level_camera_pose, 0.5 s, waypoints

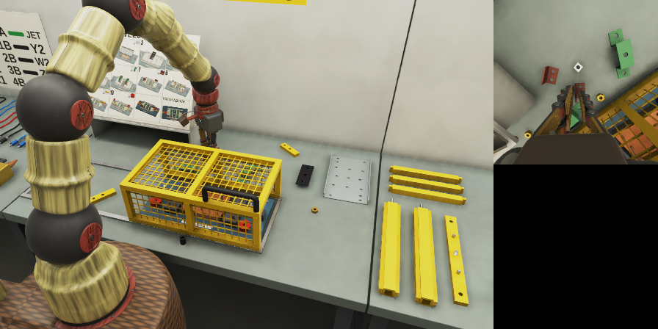R -130 740 1034, 0 100 0, 56 0 -83, 14. Camera 1603, -1 60 80, 100 2 0
R467685508500600500556500417014

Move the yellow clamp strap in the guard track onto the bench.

R449650500500600500557500418034
